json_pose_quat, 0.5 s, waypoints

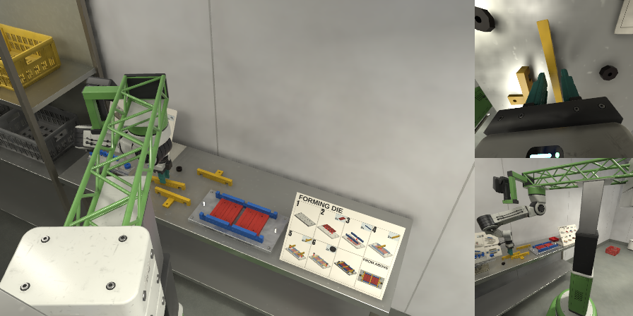R 668 59 45, 0 0 -100, 94 -33 0, 30. Base. Camera -844 -316 1475, 76 1 -65, 0 -100 -1
{"arm": {"position": [0.668, 0.059, 0.045], "rotation": [0.000, -0.815, -0.580, -0.001], "gripper": 0.030}, "base": [0.000, 0.000, 0.000]}

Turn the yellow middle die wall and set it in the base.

{"arm": {"position": [0.668, 0.059, 0.029], "rotation": [0.000, -0.815, -0.579, -0.001]}}
